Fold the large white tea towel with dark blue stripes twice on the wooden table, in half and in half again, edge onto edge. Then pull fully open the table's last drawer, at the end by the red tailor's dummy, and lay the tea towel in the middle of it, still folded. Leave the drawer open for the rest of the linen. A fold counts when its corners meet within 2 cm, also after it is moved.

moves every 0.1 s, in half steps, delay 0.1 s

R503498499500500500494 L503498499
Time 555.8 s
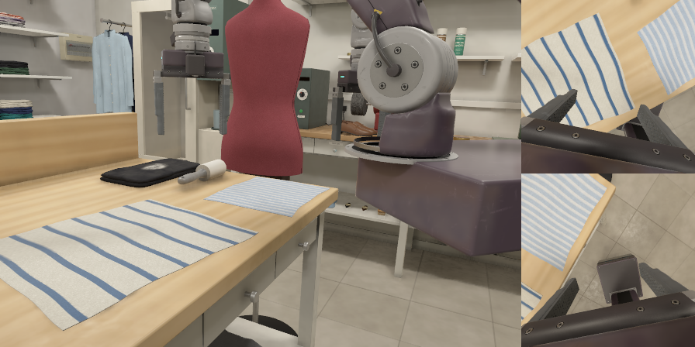C513 R558531475500600500595500531110e603438438 L467526441500600500595500531110e515436405

R494502499502494501500 L500506500500496500500
R482510496502486504484 L493520503500490500492
R466516493502476504500 L488534504500482500500
R456522492504470505490 L482544506500478500495
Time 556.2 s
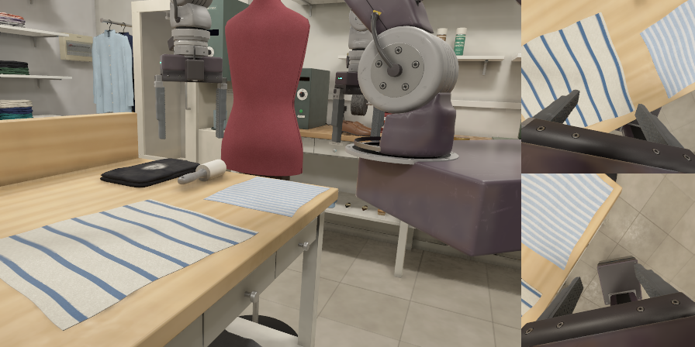C513 R555532475499600501593501537094e602439438 L465529442500600500594500535102e514437406

R452524490504466505500 L481552507502474501500
R453524488504466505490 L484554507502474501495
R455522486506466506500 L487554506501474503500
R456524484506466506491 L485554505499474502495
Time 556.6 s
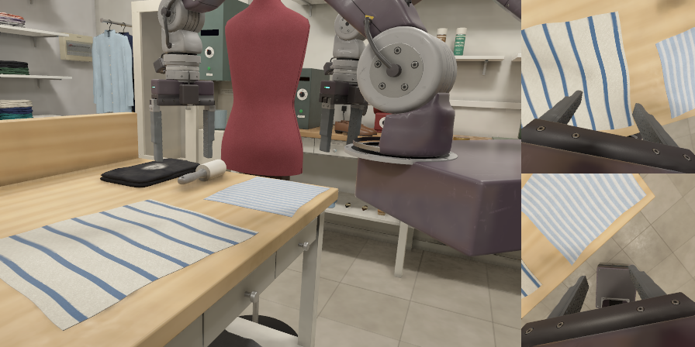C513 R544538473496600503581501559074e596443438 L461541443500600500585500552092e508443410

R454524483506466506500 L486556503500472500500
R453524481506466506490 L489556503502472501495
R453524481506466506500 L490556501502474501500
R457524478506466506495 L493554500502476501500
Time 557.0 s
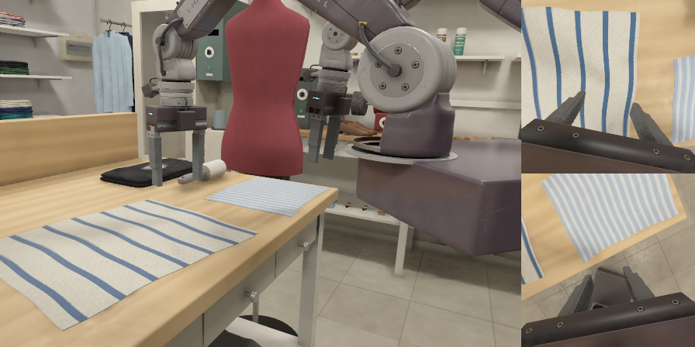C513 R534543469491599506563501577055e591447437 L458553444500600500573500568082e503450413

R462522481506470506500 L494546499501480503500
R470516484504478505500 L497534498499484502500
R483508490502486504500 L501520498500490500500
R494502494 L503506499500496500497
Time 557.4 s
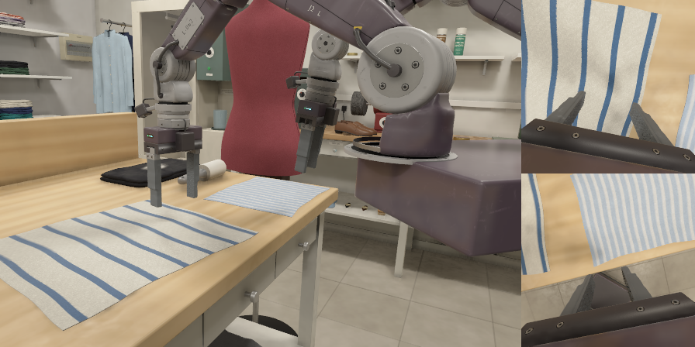C513 R526548466487599507547500588050e586452436 L457563444500600500563500578082e499455415

L503498499502498501497
L503496499502500501497
hold
hold
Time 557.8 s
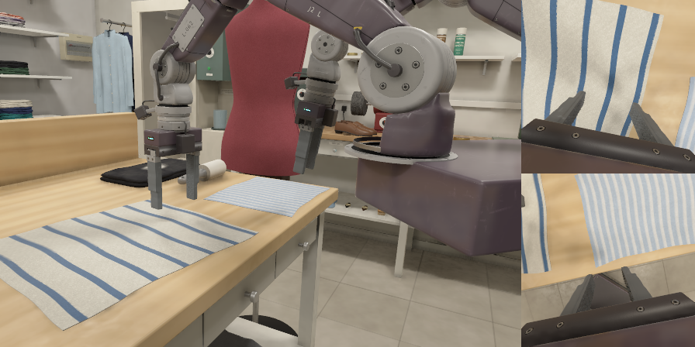C513 R525548466487599507546500589050e586452435 L457563444500600500562500579082e499456415

hold
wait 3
R506498499 L504496498
R507498497
hold
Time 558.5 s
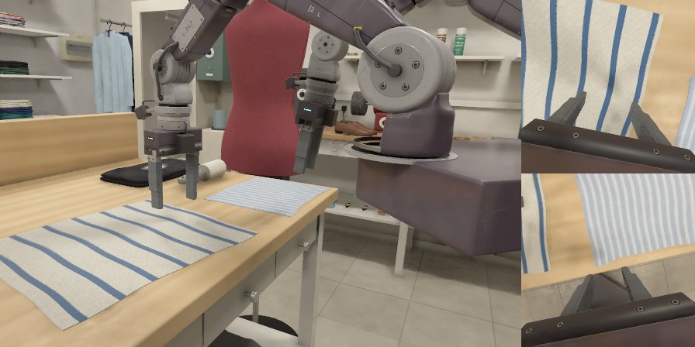C513 R526548466487599507546500589050e586452435 L457563444500600500562500579079e499456415

hold
hold
L499506502
R503498499 L493518507
L488528512
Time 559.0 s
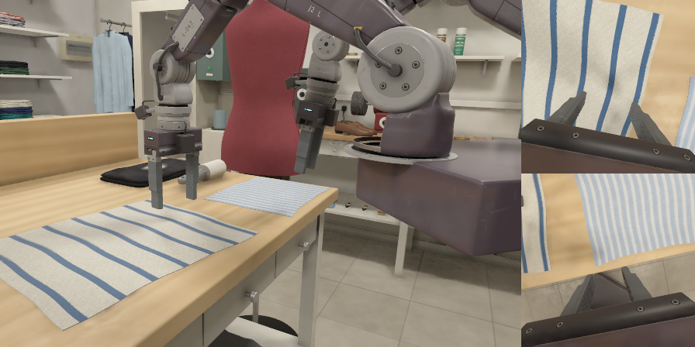C513 R526548466487599507546500589050e586451435 L457564445500600500562500579079e498456416

L485532512
L487532513499500502500
L488530512
L493520507
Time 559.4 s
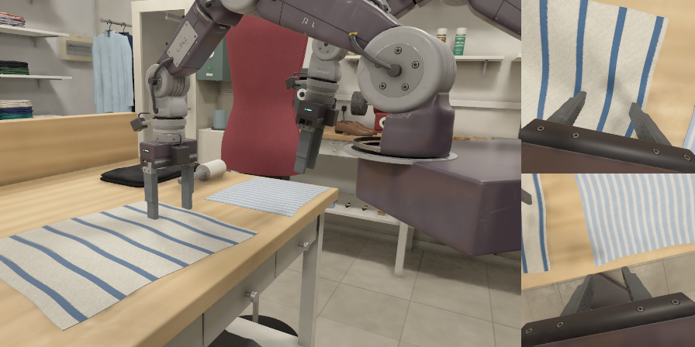C513 R526548466487599507546500589050e586451435 L453571447500600500562500579079e495463418

L498510503500500500500
L512504503500494500500
L531504507500486500500
L545502511500480500500
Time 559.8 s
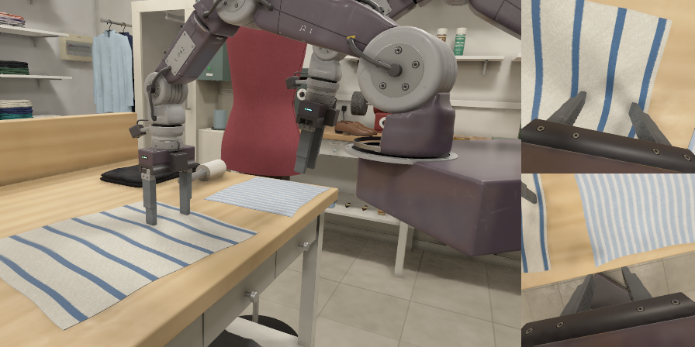C513 R526548466487599507546500589050e586451435 L453574449500600500561500580079e494467420

L552502515499476502500
L551502513499476502500
L548504510498478499500
L535504508498486499500
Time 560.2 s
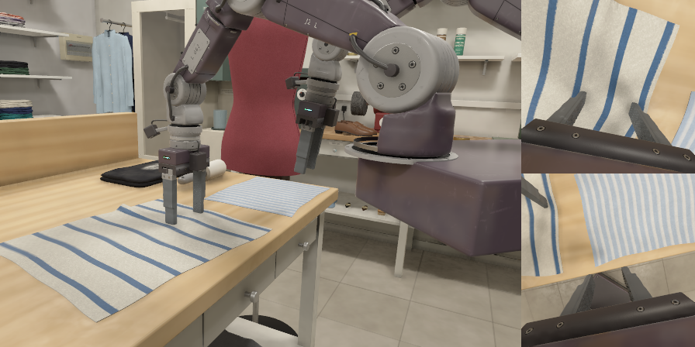C513 R526548466487599507546500589050e586452435 L462574452499600500547500588079e499462422

L518504502498494499500
L508504498498498499500
hold
hold
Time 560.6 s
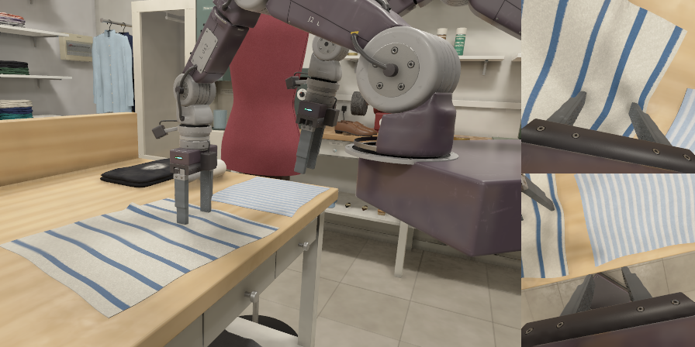C513 R526548466487599507546500589050e586452435 L466574453500600500541500591079e500461423

L505502503
L504502512
L505504519
L504504521
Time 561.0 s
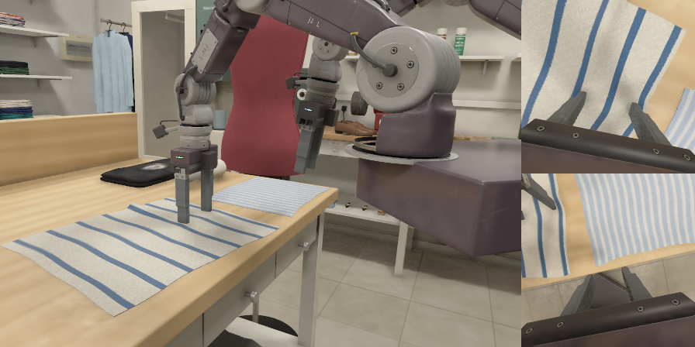C513 R526548466487599507546500589050e586452435 L466574454500600500541500591079e501461423

L502502520
L502504520
L503504514
hold
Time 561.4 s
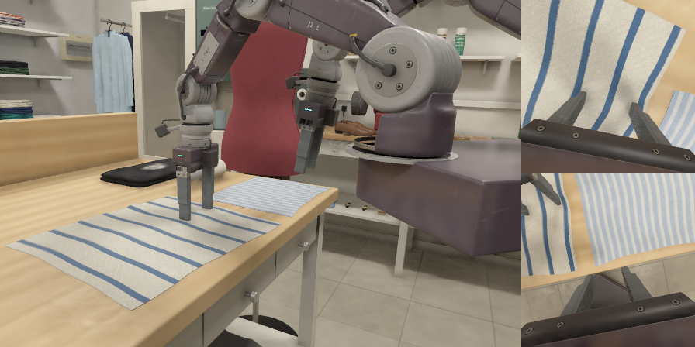C513 R526548466487599507546500589050e586452435 L466574459500600500541500591079e501464425

hold
R502500501 L503498499
R502508504510506499500 L499472502
R500516507519512500500 L493448507501500503492
R493520503527514502500 L476452523508504514500
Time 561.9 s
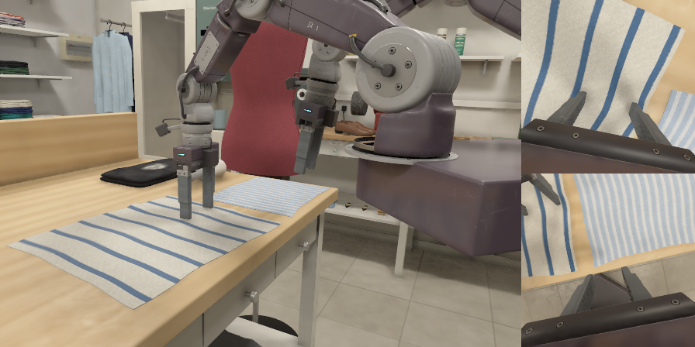C513 R526549466487599510547497588050e586452435 L466572459500600500541500591079e502463425

R484522495533514508500 L458474542514508527484
R468522476531510519500 L447486559518510532500
R454522456524506526500 L448488566521510531492
R451524427512498531500 L452484571521512531500
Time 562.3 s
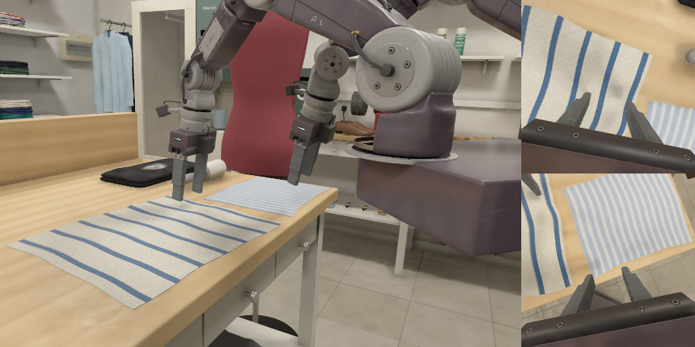C513 R522554465483593531556483581050e582452428 L458565468485599508545499589063e504460426

R455526409501494529500 L459480571522512530495
R467522412495492523500 L470478564520512524500
R482518430493492515500 L480482549517510518500
R495510459493496507500 L490488527510506511500
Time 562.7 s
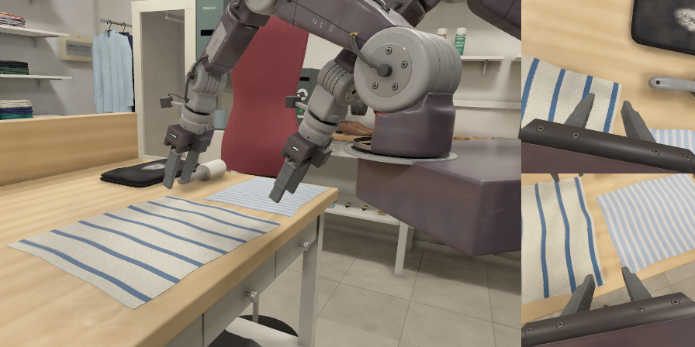C513 R512559449465587535556490582050e579453419 L449562482468592524553496585050e505461428

R499502486496498502500
L502498501
L503498499502500501500
hold
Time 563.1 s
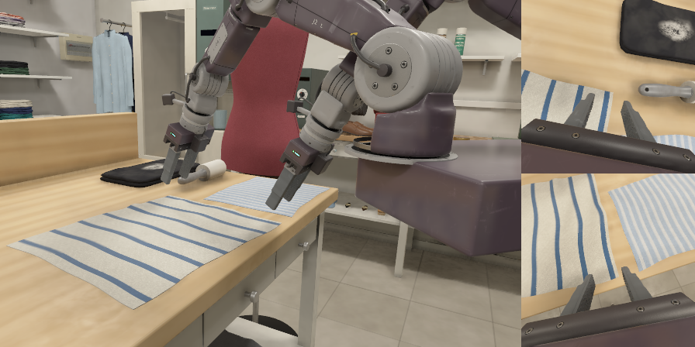C513 R511561444462587531555494583050e579454417 L447561486465589529555495583050e506461428

hold
R494518506494500501500 L492518498495498504500
R487538510489498503500 L485538498491496506500
R483542513489496503500 L484542499491496506500
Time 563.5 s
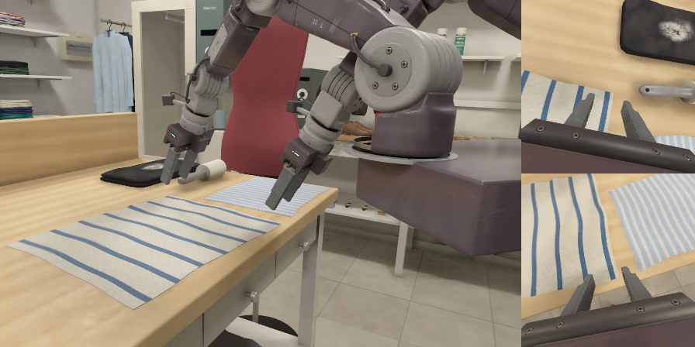C513 R510562444462587530555495584050e578455418 L447562486463589528555496583050e505462429

R485534512492498502500 L486534501495498504500
R489526507 L490526501498498503500
R493520503499500502500 L493518500
R497512501 L497508501
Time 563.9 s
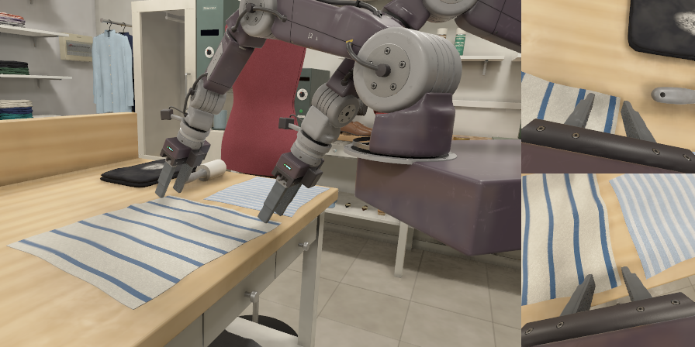C513 R506570447460589524554501584050e575461422 L443570486460589524553501585050e504470432

L501502498
hold
hold
hold
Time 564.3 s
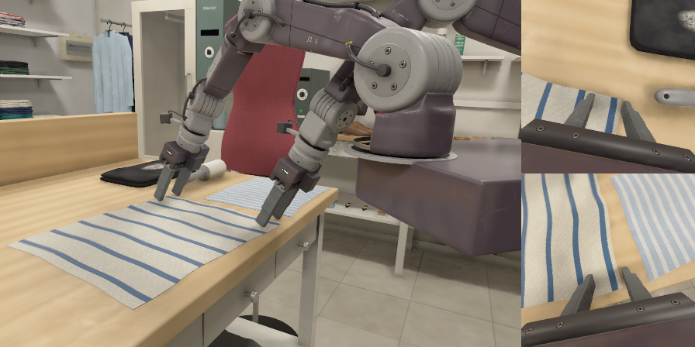C513 R506572447460588524553501584050e574463423 L443572486460588524553501585050e503472432

R504500498500498500500 L502498501500502500500
R502502497
R501504498
L503498499
R502502501 L503500499
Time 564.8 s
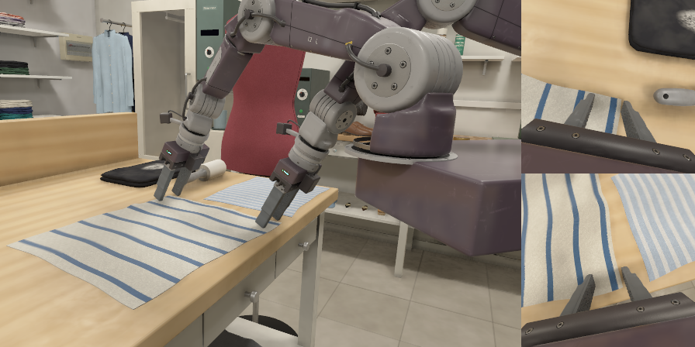C513 R505572447460589523553501585050e574464423 L443572487460589524554501584050e503472432

R500504500498500499492 L500500500498500499492
R499504497 L499500497
R497502493500500500483 L497500493500500500483
R498502492 L496500491
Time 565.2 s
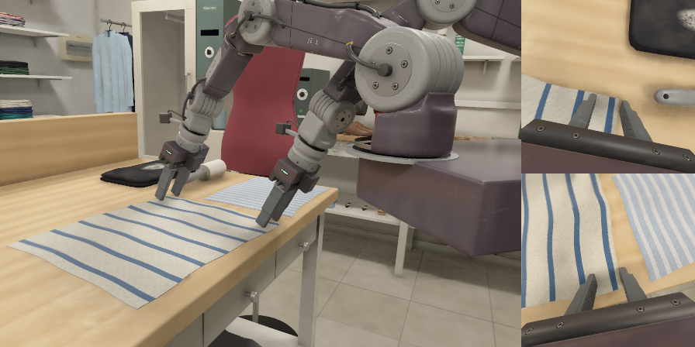C513 R505572447460589522553502585042e574464423 L442572487461589523554502584042e503473433

R497502489500500500492 L496500488500500500492
R497504489 L496500488
R496504491501500498492 L496500491499500502490
R496504491 L496500491499500502490
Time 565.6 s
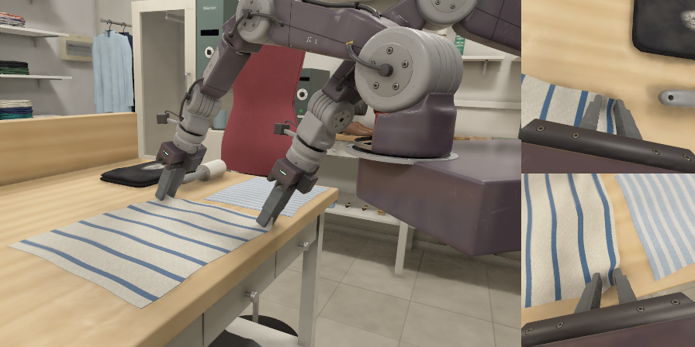C513 R504572445460589522553503585025e573464422 L441572485461589524554501584025e502472431

R497504489500500500493 L496500491500500500494
R497504489 L495500490
R497504489500500500495 L495500490500500500495
R497504489 L495502490
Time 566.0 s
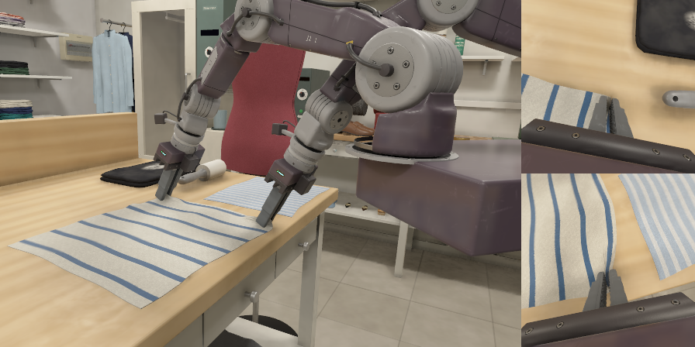C513 R503572444460589523553502585009e573465421 L440572483460589524554502584008e501472431

R499506490 L496500491
hold
L500502496
R504504498500500500490 L501502498500500500490
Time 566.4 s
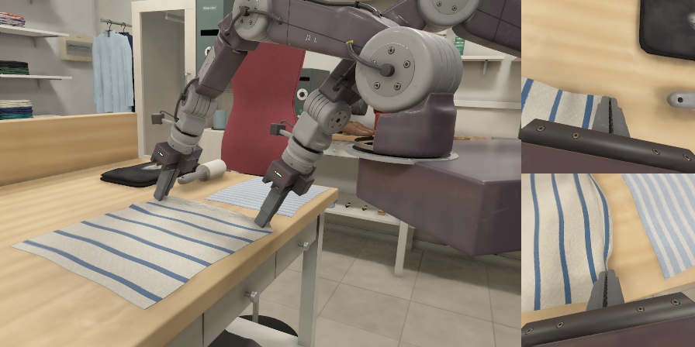C513 R502572442460588523553502585003e573465420 L439572482460589524554502584002e501472430

hold
hold
hold
R499474494495500497500 L500470493499500497500
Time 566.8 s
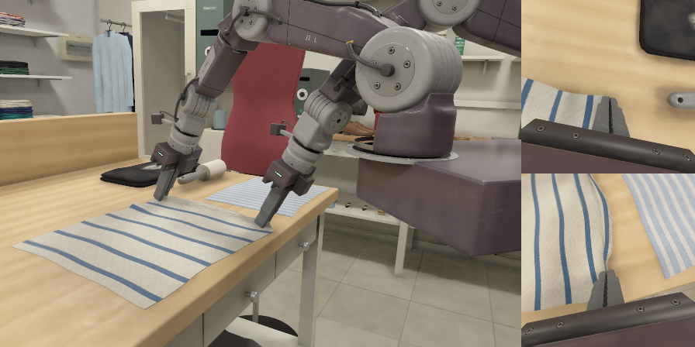C513 R502572442459588523553502585002e573465420 L439572482460589524554501584002e501472430

R496440491491498495500 L495438485500500496500
R495410490489498495500 L494412475502500492500
R496400491489496495500 L493404465501496491500
R498412496493482496500 L488410455500484493500
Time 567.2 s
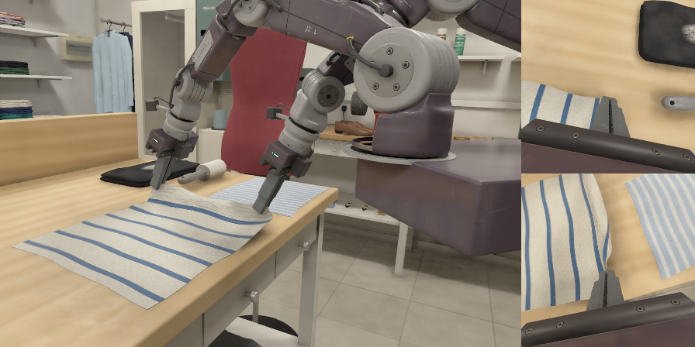C513 R501562441461590518552505585002e576459420 L438562479463590524554499584002e501464426

R500430504499470497500 L483424447499470497500
R499440513503464499500 L478436437497462501500
R499442516506462499500 L476438432497460501500
R499440516507462500500 L475438426497460501500
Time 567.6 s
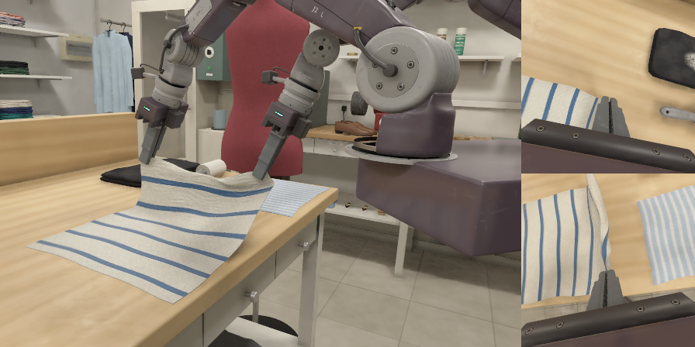C513 R500546442461592510537506593002e581452423 L434546468462591518538498592002e503454420

R498442518507462500500 L476436424496460500500
R493442519507464500500 L478438425496462500500
R487446520506464501500 L479440426497462501500
R480450521510466506500 L482446430497462501500
